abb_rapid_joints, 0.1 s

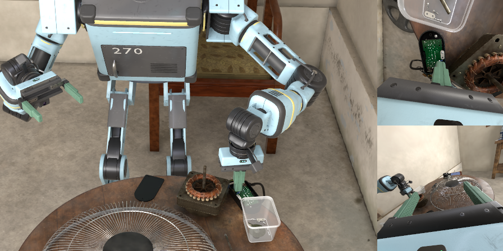R joints 45 24 6 139 -119 60 -9, 508 -191 268, 75 66 -7, 66 -75 -4, 110. L joints 94 47 -62 98 -110 97 53, 543 279 43, 0 0 -100, 15 -99 0, 0. Torso joints 280. Camera 1764 115 1135, -81 2 -59, 0 100 3
T_ROB_R: MoveAbsJ [45.1,24.5,6.5,138.5,-118.8,60.5,-8.7], vmax, fine, tool0;
T_ROB_R: g_MoveTo 110.0;
T_ROB_L: MoveAbsJ [94.5,46.5,-61.9,98.0,-109.9,97.2,53.5], vmax, fine, tool0;
T_ROB_L: g_MoveTo 0.0;
Set_torso [280.1];

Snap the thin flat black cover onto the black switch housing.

T_ROB_L: MoveAbsJ [93.4,46.9,-61.0,99.1,-110.0,97.5,61.0], vmax, fine, tool0;
